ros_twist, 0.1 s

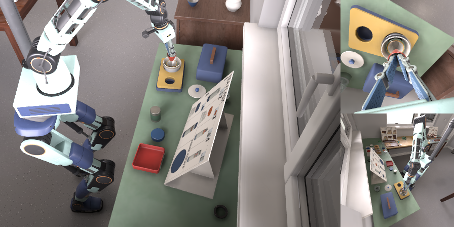R 523 230 124, 24 11 -96, -43 90 0, 17. Base. Camera 400 -955 1152, 6 62 -78, 99 -10 0

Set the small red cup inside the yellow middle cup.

twist: {linear: {x: 0.010, y: -0.002, z: -0.100}, angular: {x: 0.00, y: 0.00, z: 0.00}}
gripper: {position: 0.017}
cmd_vel: {linear: {x: 0.000, y: 0.000}, angular: {z: 0.00}}
